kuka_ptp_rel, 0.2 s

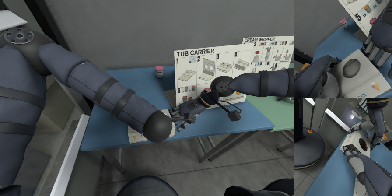R joints -40 122 27 127 128 -42 -58, 369 -218 3, 2 -13 -99, -4 99 -13, 30, tips 55 104 74, 27 144 97, 4 155 101, -18 145 97, -40 123 85. L joints 112 1 -105 127 66 -92 132, 373 -48 33, 9 0 -100, -99 -8 -9, 96, tips 15 23 117, 22 -111 122, 4 -107 125, -12 -105 122, -28 -106 101. Torso joints 523. Base. Camera 128 -8 437, 70 -6 -71, -9 -100 0

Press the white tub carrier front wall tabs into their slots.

R: PTP_REL {A1 -1.72, A2 -3.14, A3 0.55, A4 -0.79, A5 0.99, A6 -0.23, A7 -3.42}
R: GRIP(15.6)
R: SET_middle({middle_x 0.9, middle_y 0.8, middle_z -0.5})
L: PTP_REL {A1 0.12, A2 -0.51, A3 -0.21, A4 -0.11, A5 -0.40, A6 -0.43, A7 0.53}
L: SET_little({little_x -0.1, little_y 1.1, little_z 1.0})
